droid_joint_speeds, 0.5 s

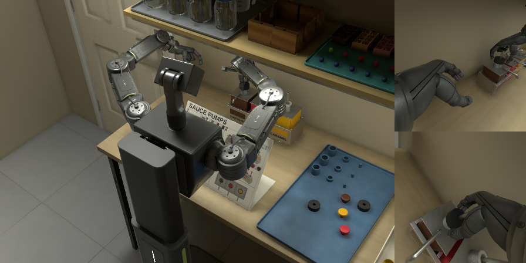R joints 98 0 -95 62 72 -63 49, 624 110 202, -1 -1 -100, 94 33 -1, 54, tips 12 6 104, 20 73 106, 5 72 105, -8 34 55, -18 33 49. L joints 99 66 -98 67 139 -63 -11, 580 359 243, -16 -62 -76, -97 26 0, 49, tips 13 -8 104, 20 -70 106, 5 -70 106, -8 -34 55, -18 -33 50. Torso joints 732. Base. Camera -767 -805 1391, 56 50 -66, 62 -78 -6

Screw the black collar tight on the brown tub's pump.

[-0.23, -0.16, 0.51, -0.76, 0.87, -0.20, -2.46, 0.33, 0.000, 0.000, 0.000, 0.000, 0.000, 0.000, 0.000, 0.000, 0.000, 0.000, 0.000, 0.000, 0.000, 0.000, 0.000, 0.00, 0.00, 0.00, 0.00, 0.01, 0.00, -0.01, 0.39, 0.000, 0.000, 0.000, 0.000, 0.000, 0.000, 0.000, 0.000, 0.000, 0.000, 0.000, 0.000, 0.000, 0.000, 0.000, 0.001, 0.000, 0.000, 0.000]
